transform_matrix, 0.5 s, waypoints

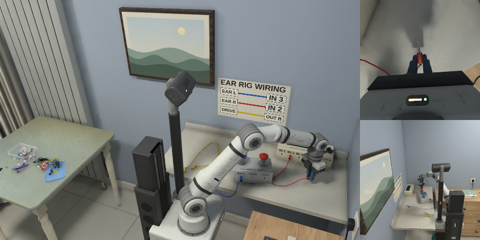R 554 387 48, 0 1 -100, 73 -68 0, 13. Base. Camera 467 -901 1144, -37 76 -53, 91 40 -6
matrix: 0.683 0.731 0.000 0.554 0.731 -0.683 0.005 0.387 0.004 -0.003 -1.000 0.048; gripper: 0.013
base: 0.000 0.000 0.000

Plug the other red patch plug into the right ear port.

matrix: 0.143 0.990 0.002 0.435 0.990 -0.143 0.000 0.271 0.001 0.002 -1.000 0.065; gripper: 0.000
